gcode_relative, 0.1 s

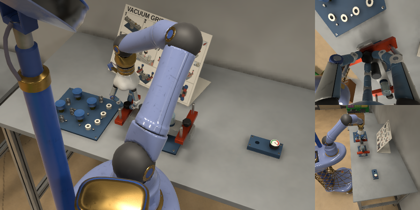R 472 98 131, 0 0 -100, 33 -95 0, 28, tips 0 -23 146, 19 10 145, -18 11 146. Base. Camera -602 -137 1145, 73 9 -68, 13 -99 1

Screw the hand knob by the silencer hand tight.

G91 G1 X-0.4 Y0.1 Z1.3 A0.0 B0.0 C0.0 S30.1
M100 (index) 0.9 0.7 1.1
M100 (middle) -1.5 0.9 1.1
